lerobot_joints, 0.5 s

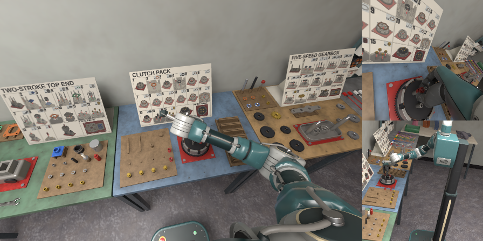R joints 34 33 -58 107 9 -103 96, 504 -143 908, 1 0 -100, 70 -71 1, 5, tips 15 33 125, 16 60 126, 6 44 68, -9 41 60, -21 40 55. Torso joints 815. Base. Head -11 53. Camera 126 -18 1528, 59 -11 -80, -19 -98 0
{"j1.pos": 33.9, "j2.pos": 33.5, "j3.pos": -57.6, "j4.pos": 107.4, "j5.pos": 8.5, "j6.pos": -103.2, "j7.pos": 96.3, "grip.pos": 5, "thumb_x.pos": 15.5, "thumb_y.pos": 32.5, "thumb_z.pos": 124.8, "index_x.pos": 15.5, "index_y.pos": 59.6, "index_z.pos": 126.1, "middle_x.pos": 5.9, "middle_y.pos": 44.4, "middle_z.pos": 68.4, "ring_x.pos": -9.5, "ring_y.pos": 41.3, "ring_z.pos": 60.1, "little_x.pos": -21.5, "little_y.pos": 40.1, "little_z.pos": 54.5, "t1.pos": 814.5, "forward.pos": 0.0, "left.pos": 0.0, "turn_left.pos": 0.0, "pan.pos": -11.0, "tilt.pos": 53.0}

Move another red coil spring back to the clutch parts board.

{"j1.pos": 36.6, "j2.pos": 25.7, "j3.pos": -60.9, "j4.pos": 101.7, "j5.pos": 6.4, "j6.pos": -105.4, "j7.pos": 97.8, "grip.pos": 0, "thumb_x.pos": 15.0, "thumb_y.pos": 40.5, "thumb_z.pos": 122.9, "index_x.pos": 16.5, "index_y.pos": 52.4, "index_z.pos": 124.1, "middle_x.pos": 5.8, "middle_y.pos": 44.2, "middle_z.pos": 68.0, "ring_x.pos": -9.5, "ring_y.pos": 41.4, "ring_z.pos": 59.9, "little_x.pos": -21.3, "little_y.pos": 40.1, "little_z.pos": 54.5, "t1.pos": 813.6, "forward.pos": 0.0, "left.pos": 0.1, "turn_left.pos": 0.0, "pan.pos": -11.1, "tilt.pos": 52.9}
